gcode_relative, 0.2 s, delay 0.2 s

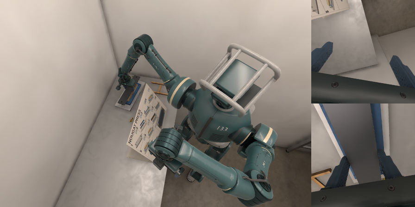R 96 -637 86, -16 -7 -98, 37 -93 0, 54. L 415 -28 455, 0 0 -100, 0 100 0, 110. Base. Camera 549 47 1073, -41 -37 -83, -67 74 0

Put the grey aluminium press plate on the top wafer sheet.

T1 G91 G1 X-0.1 Y0.0 Z-1.0 A0.0 B0.0 C0.0 S43.8
